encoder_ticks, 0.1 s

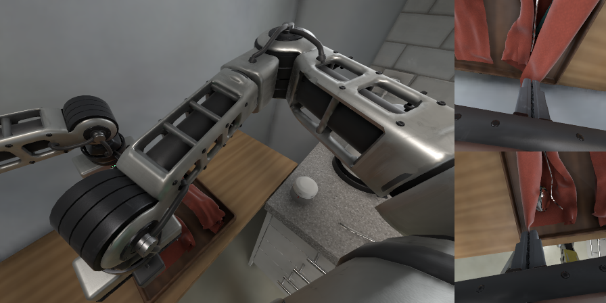R joints 97 2 -98 126 -102 75 -77, 238 74 108, 14 19 -97, 40 -91 -12, 2. L joints 86 31 -92 106 -108 94 -82, 450 125 93, 20 18 -96, -40 91 9, 2. Torso joints 483. Base. Head -22 45. Camera 115 -31 449, 66 -27 -71, -37 -93 0
3151,2074,938,3479,891,2907,1170,2,3028,2405,1004,3256,816,3122,1111,2,483,0,0,2048,1797,2560

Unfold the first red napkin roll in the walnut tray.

3151,2070,938,3476,892,2907,1171,0,3029,2410,1005,3259,817,3122,1109,0,483,0,0,2048,1798,2560
